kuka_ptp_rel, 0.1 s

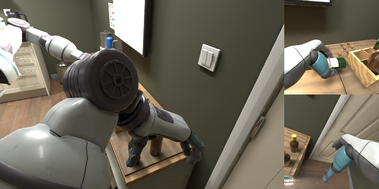R joints 112 55 -45 114 -115 100 -134, 734 -278 1067, 1 0 -100, 100 0 1, 119, tips 21 -14 152, 30 130 154, 6 130 155. L joints 79 105 -63 124 74 -16 60, 604 468 837, 23 -50 -83, -96 -28 -9, 44, tips 21 -25 153, 30 -90 155, 6 -89 154. Torso joints 282. Base. Camera 636 -504 1397, 16 83 -54, 99 -17 4

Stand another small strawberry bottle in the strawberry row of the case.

L: PTP_REL {A1 0.12, A2 -0.03, A3 1.22, A4 0.55, A5 -2.48, A6 -2.89, A7 -0.42}
L: GRIP(29.4)
